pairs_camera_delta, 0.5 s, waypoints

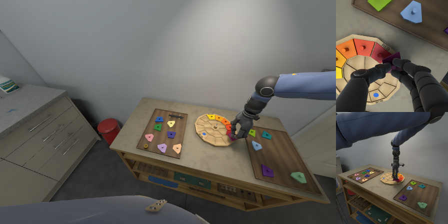R 435 142 732, 1 71 70, 7 70 -71, 0, tips 0 -13 176, 15 11 178, -15 8 177. Base. Camera 707, -1 -71 -70

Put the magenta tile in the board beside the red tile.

position x=-25 y=+13 z=+21 rotation rx=+0.4 ry=-6.9 rz=-7.0 thumb thumb_x=+0 thumb_y=+3 thumb_z=-1 index index_x=+0 index_y=-3 index_z=-1 middle middle_x=+0 middle_y=-1 middle_z=+0 | base forward=+0 left=+0 turn_left=+0.0
